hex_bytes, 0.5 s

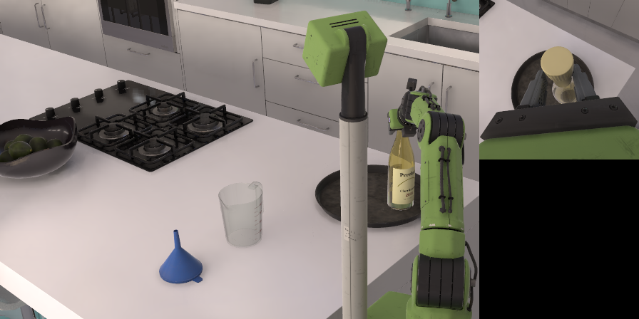R 381 901 1906, -2 63 77, 100 0 2, 44. Camera 1150, -3 45 89, 100 8 0

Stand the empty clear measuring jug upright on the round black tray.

8008008008008008003B4
